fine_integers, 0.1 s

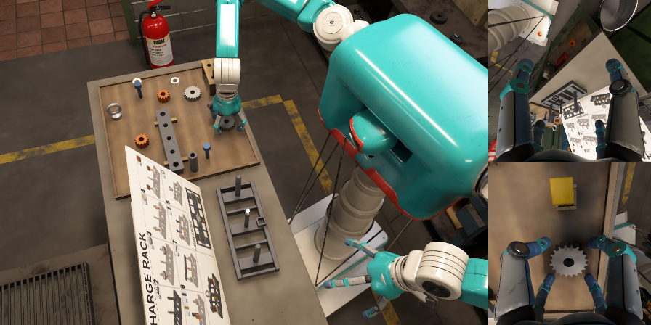R 313 -363 27, 0 0 -100, -45 89 0, 74, tips 0 -44 123, 44 0 123, 0 44 123, -44 0 123. L 351 231 189, 18 -36 -92, 33 90 -28, 126, tips 0 73 123, 73 0 123, 0 -73 123, -73 0 123. Camera 699 290 1005, -31 -43 -85, -85 53 3
31312,-36266,2666,-7314,30502,45,7397,0,-4378,12270,4359,0,12274,0,4359,12273,-4353,0,12308,35067,23052,18949,4413,28246,-4822,12610,0,7273,12311,7280,0,12308,0,-7280,12308,-7281,0,12308

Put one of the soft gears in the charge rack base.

31238,-36450,2497,-7313,30500,38,7044,0,-4178,12270,3959,0,12274,0,3959,12273,-3953,0,12308,35046,23049,18943,4416,28248,-4821,12610,0,7273,12311,7281,0,12307,0,-7280,12308,-7281,0,12308
